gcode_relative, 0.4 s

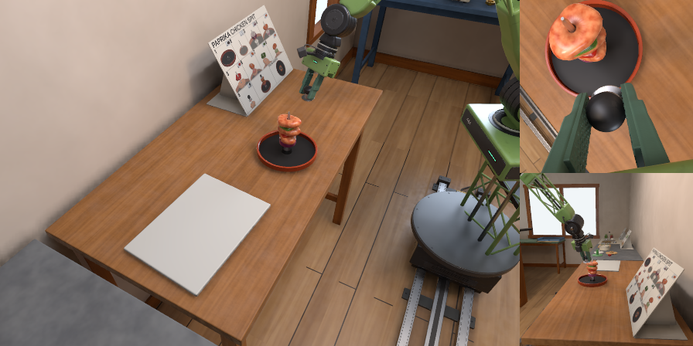R 839 75 176, 35 26 -90, 59 -81 0, 30. Base. Camera 967 1106 815, 2 -72 -69, -100 -2 -1

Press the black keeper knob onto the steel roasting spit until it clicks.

G91 G1 X44.3 Y54.5 Z12.6 A0.1 B-0.2 C2.7 S0.0
